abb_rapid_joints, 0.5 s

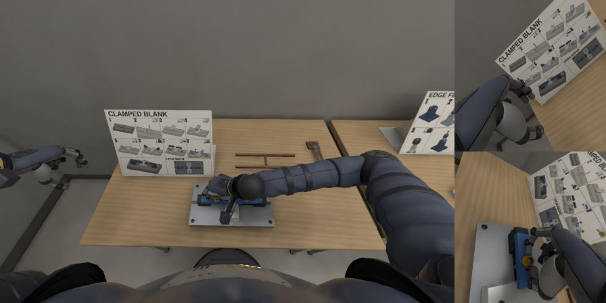R joints 60 30 -102 121 26 -54 51, 351 32 80, -1 2 -100, 55 83 2, 2, tips 7 34 107, 29 59 108, 7 44 71, -10 41 64, -22 40 58. L joints 99 116 -99 132 82 -55 8, 351 429 272, 0 0 -100, -98 18 0, 49, tips 15 -15 124, 24 -78 125, 6 -79 125, -10 -40 66, -21 -39 60. Torso joints 838. Base. Camera 124 -1 681, 59 -1 -80, -1 -100 0
T_ROB_R: MoveAbsJ [60.1,30.2,-101.5,121.0,25.9,-54.0,50.9], vmax, fine, tool0;
T_ROB_R: g_MoveTo 2.3;
T_ROB_R: Set_thumb [7.2,34.1,106.8];
T_ROB_R: Set_index [28.8,59.1,108.1];
T_ROB_R: Set_middle [6.6,43.8,71.1];
T_ROB_R: Set_ring [-9.6,40.8,63.8];
T_ROB_R: Set_little [-21.7,40.1,57.7];
T_ROB_L: MoveAbsJ [99.0,115.6,-98.6,131.7,82.4,-55.4,7.6], vmax, fine, tool0;
T_ROB_L: g_MoveTo 48.8;
T_ROB_L: Set_thumb [14.9,-14.5,124.4];
T_ROB_L: Set_index [23.5,-78.2,125.4];
T_ROB_L: Set_middle [6.4,-78.6,125.1];
T_ROB_L: Set_ring [-9.7,-40.4,66.1];
T_ROB_L: Set_little [-21.4,-38.8,59.5];
Set_torso [838.1];
Set_base [0.0,0.0,0.0];

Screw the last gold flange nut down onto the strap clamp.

T_ROB_R: MoveAbsJ [60.0,30.0,-101.6,121.0,25.8,-54.2,51.0], vmax, fine, tool0;
T_ROB_R: g_MoveTo 0.0;
T_ROB_R: Set_thumb [18.2,35.6,104.8];
T_ROB_R: Set_index [19.6,57.5,105.5];
T_ROB_R: Set_middle [6.6,43.8,70.4];
T_ROB_R: Set_ring [-9.7,40.8,63.1];
T_ROB_R: Set_little [-21.6,40.2,57.7];
T_ROB_L: MoveAbsJ [99.0,115.7,-98.5,131.6,82.6,-55.3,7.3], vmax, fine, tool0;
T_ROB_L: g_MoveTo 49.1;
T_ROB_L: Set_thumb [15.0,-14.6,124.4];
T_ROB_L: Set_index [23.4,-78.1,125.3];
T_ROB_L: Set_middle [6.4,-78.4,125.0];
T_ROB_L: Set_ring [-9.7,-40.6,65.6];
T_ROB_L: Set_little [-21.2,-38.6,59.7];
